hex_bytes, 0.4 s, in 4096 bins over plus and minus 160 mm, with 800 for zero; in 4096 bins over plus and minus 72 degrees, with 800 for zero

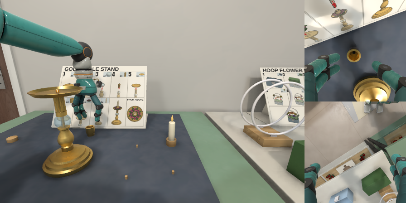R 422 -20 19, 0 100 0, -85 0 52, 126, tips 0 -75 146, 12 74 147, -12 74 147. L -245 203 523, 0 100 -1, 91 0 -40, 59, tips 0 40 145, 12 -36 147, -12 -36 147. Base. Camera 292, 0 26 96, 100 0 0

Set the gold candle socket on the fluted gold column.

80080080080080080000080080080080080080080080080080680383B8077FD7E88A18008008008007D98048007DA804800800800
